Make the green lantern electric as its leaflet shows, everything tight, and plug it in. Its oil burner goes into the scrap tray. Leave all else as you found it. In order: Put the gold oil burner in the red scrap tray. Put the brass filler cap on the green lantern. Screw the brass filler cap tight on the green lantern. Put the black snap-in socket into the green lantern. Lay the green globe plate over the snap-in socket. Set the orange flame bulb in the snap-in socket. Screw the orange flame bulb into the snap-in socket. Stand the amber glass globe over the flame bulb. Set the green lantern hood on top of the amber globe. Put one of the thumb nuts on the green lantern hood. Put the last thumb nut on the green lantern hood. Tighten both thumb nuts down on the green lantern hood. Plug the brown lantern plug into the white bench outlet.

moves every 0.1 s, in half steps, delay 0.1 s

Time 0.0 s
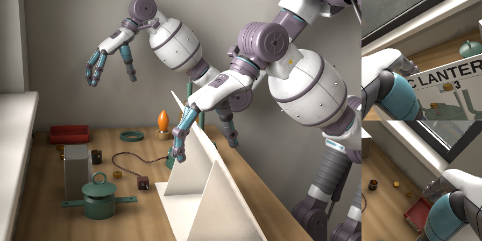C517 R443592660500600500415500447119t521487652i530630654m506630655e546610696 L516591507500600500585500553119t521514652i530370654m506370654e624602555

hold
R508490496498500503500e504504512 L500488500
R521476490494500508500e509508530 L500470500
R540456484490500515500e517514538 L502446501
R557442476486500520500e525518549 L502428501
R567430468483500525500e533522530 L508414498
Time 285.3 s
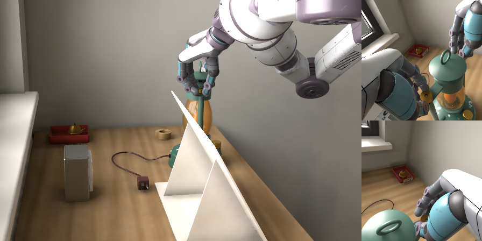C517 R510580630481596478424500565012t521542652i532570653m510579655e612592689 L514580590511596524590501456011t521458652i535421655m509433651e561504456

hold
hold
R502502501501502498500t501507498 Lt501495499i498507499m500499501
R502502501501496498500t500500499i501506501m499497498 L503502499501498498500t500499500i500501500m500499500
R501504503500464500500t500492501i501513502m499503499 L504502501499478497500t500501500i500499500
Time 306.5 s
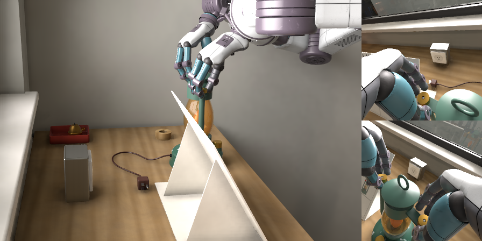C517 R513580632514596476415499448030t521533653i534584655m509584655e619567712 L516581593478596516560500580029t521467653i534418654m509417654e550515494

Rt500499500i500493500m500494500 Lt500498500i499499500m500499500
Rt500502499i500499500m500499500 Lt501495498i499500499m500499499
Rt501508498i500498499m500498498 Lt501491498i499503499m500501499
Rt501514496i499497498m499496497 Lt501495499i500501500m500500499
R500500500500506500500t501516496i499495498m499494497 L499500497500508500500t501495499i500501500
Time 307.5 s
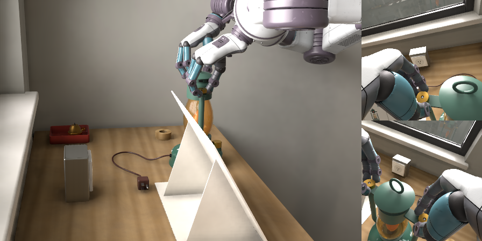C517 R513580631507596473403500475016t522539653i533572653m509579654e624567713 L516581593487596523588501547020t523462653i533422654m509422653e552509480

R497500498500568500500e492536476 L489500495503584499500t497489497e533490406
R497502498502572501500e476542467 L489500498503576499500i499507498e529490425
R499502497503574499500 L490500500503570499500t499489497i499509498m501501500e524490444
R499502497501580498500 L492500502503566499500e517486461
R499500497501576498500 L492498504504556501500t500491498m501497502e512484475
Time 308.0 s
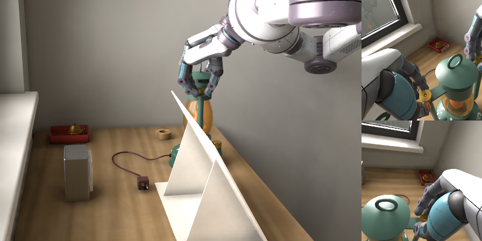C517 R512580631490596473407500536015t521540653i533571653m509579654e622576707 L514581591505597525598500480015t521459652i534421655m508428651e559506460

R499502497503550499500 L497500505506534499500t501493498i498510497
Lt501493498i498511497
Lm500501500
L502500504500500500500
R497504501501502498500
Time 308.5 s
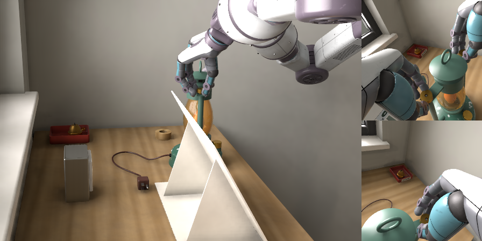C517 R512580631481596479425500566016t514539652i533571653m510580655e613582699 L513581591512596525589500455014t520458652i534421655m509426653e561503457

Rt509512497i500499500m498491497 Lt502495499i499508498m500500499
Rt508508499i500502501m499495498 Lt501498499i500502499m500499500
R499504502501498498500t508499500i501509501m499501499 L503500502500498500500t500501500i500499500
R501506503501468498500t508493501i501513501m499505499 L506502502500478500500m500498501
R502506504500436500500t508492501 L509502501500456500500t500501500i500499500
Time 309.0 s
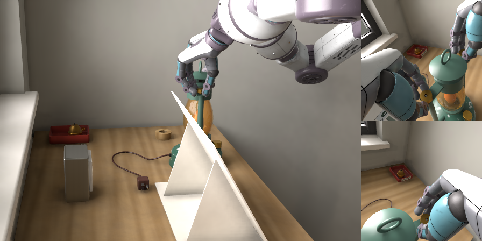C517 R512580631482596479424500565018t514539652i533574654m510580655e613582699 L514581591512596525590500456015t519459652i534420655m509428652e561503457

R504502505500422500500t506493501m500505501 L511500502500440500500t501501500m500498500e488516525
R505500506499422502500t503494500m500502500 L512498503500432500500t501504500i500497500m500496500e481512543
R501498506497426501500t500498500 L511500505500426500500t501508501i499494500m500491501e476510561
R502500504497428501500t499501500 L511502505497422501500t501508501i499496500m500490501e470512579
R501496503497432501500m500499500 L510498507497414501500m500491501e468512597
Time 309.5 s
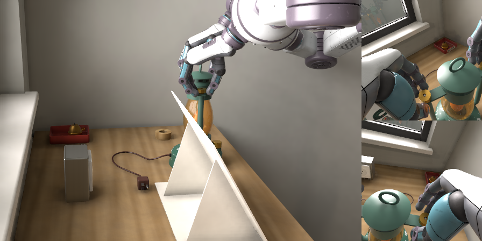C517 R513581631498596474401500511035t523529653i534584654m509586654e624570712 L516581592500596528600500503025t520463652i534416655m509421653e557508464

R501500503497432501500e495478511 L510500507497408501500t501502500i500501499m500497500e468518611
R498498503497432501500t499501500e481488499 L509500508497404501500t501501500m500501500e472526623
R498500503497436501500 L505498511497408501500e477532622
R497498501497458501500 L504498508496438502500e488522586
L503502502494472501500
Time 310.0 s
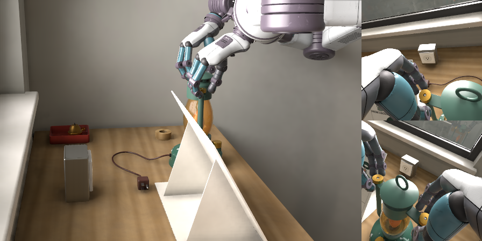C517 R514580632512596476411500454033t521531653i534584654m509585654e622564714 L517580593481596521569498572034t521468653i533415654m509414654e551513489

hold
hold
hold
R499500502i500501501
hold
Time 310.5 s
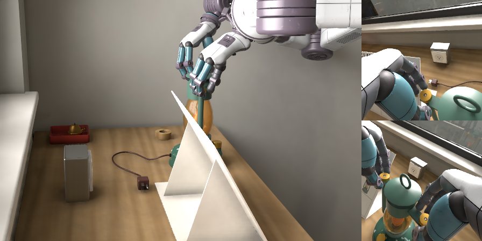C517 R514580632514596476415500448033t521531653i534584654m509585654e621564714 L517580593478596516560500580034t521469653i533415654m509415654e550515494

Re497524486
Re493550471
Re491564460
Re489562456
Ri500499499e488558453
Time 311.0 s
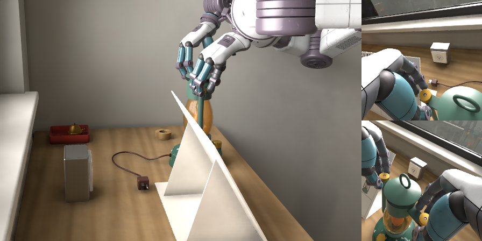C517 R514580632514596476415499448033t521531653i534585655m509585654e620572709 L517581593478596516560501580034t521469653i533415654m509415654e550515494

Re487558452
Re483556450
Re484546455 L500500500
hold
hold
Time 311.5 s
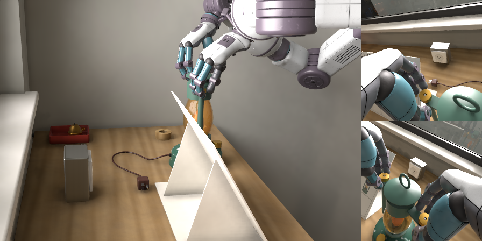C517 R514580632514596476415499448033t521531653i534584654m509585654e617586697 L517581593478596516560501580034t521469653i533415654m509415654e550515494

Ri500501501
hold
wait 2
Rt500503500i500496500m500498500 Lt500498500i500501500m500502500
Rt500507500i500493500m500494500 Lt500495500i500505500m500505500
Rt500510500m500491500 Lt500492500i500508500m500509500
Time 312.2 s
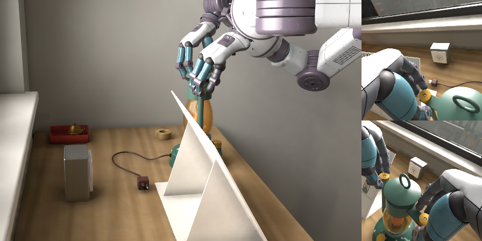C517 R514580632514596476415500448032t521532653i534584655m509584654e617587696 L517581593478596516560501580033t521468653i533415654m509415654e550515494

Rt500505500i500493499m500495500 Lt500491500i500510500m500510500
Rt500504500i500493500m500501500 Lt500499500i500500499m500499500
Rt500506498i499496499m500496498 Lt501493497i499502498m500500498
Rt501516495i499494498m499491497 Lt502484494i498507497m500503497
Rt502521492i499492496m499487495 Lt502481493i498510497m499507496
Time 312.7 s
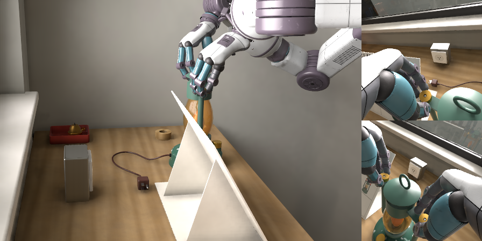C517 R514580632514596476415500448018t521540653i534575655m509581655e617587696 L517581593478596516560501580020t521460652i534419654m509422654e550515494

R500500500500510500500t501514495i499496498m499489496 L498498499500514500500t502487496m500506498
R500500500500534500500t501512496 L495498494500550500500t501496499i499508498m500500501e509476436
R501500498500554500500t501515495i499498499m500488495e528524490 L492498490503582499500t501495499e518466396
R502500497500564500500t501518494i500496499m500487495e527528485 L493498488503594499500t501492498i500509498e525468382
R502502497501566498500t501515495i500497499m500488496e518530481 L494502491503592499500t501488497i499510498m500502500e530480385
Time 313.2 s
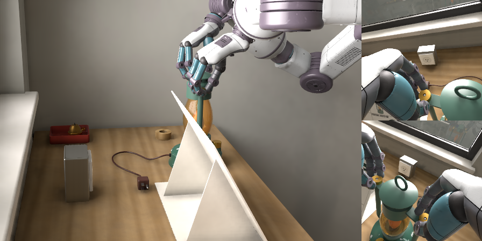C517 R513580632509596474406499466014t522542652i533572653m509580655e620589695 L516580593484596521581501559015t522458652i533419654m509427652e552510484

R499500497501568498500t502518494i500497499m499487495 L492498497503588499500t501486496i499512498m500503499e533484399
R499502497500570500500t503520493i499497499m499484494 L493500500503582499500t502485495i499513496m500504498e530490414
R500500500502572501500i499496499 L492500502503576499500i499515496e527492431
R500502500503576499500t502519494i499496499 L493502503503570499500t502484495i498518495m500504499e520492449
R498500499501582498500m498483494 L495502504503564499500t501484495e516486465
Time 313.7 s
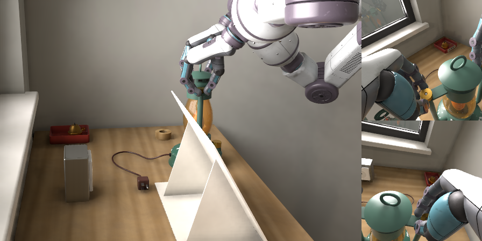C517 R513580631492596472403500525010t522544652i532567652m510581655e622597689 L515581591502597526599500489011t522455651i534417655m509431650e558506462

R499504497501572498500t503519494m498482493 L497506505504552498500
R498506499503544499500t505519494i500499500m497480492 L498502506504530498500i498517495m500502499
Rt501513495 Lt503489496i499508498m500503499
Rt501508497m499494498 Lt503492497i500505499m500502500
Rt500501500i500498500m500499501 Lt503494498i500503499
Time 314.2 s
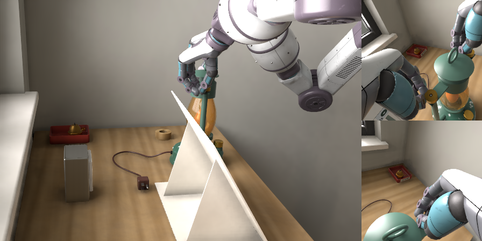C517 R512580631481596479425500567000t523558648i532567652m508568651e614601680 L514581591512596525589500455000t521444648i532431652m509434650e561503457

Rt500495502i501501501m501501502 Lt502498500i500502500m500499501
Rt499494503m501501501 Lt502501501i500501500m500498501
Rt499493503i501502501m500501501 Lt502503501i500499500m500497501
Rt498488504i501504501m500503501 Lt501506502i501497501m500497502
Lt501508503i501497501m500496502
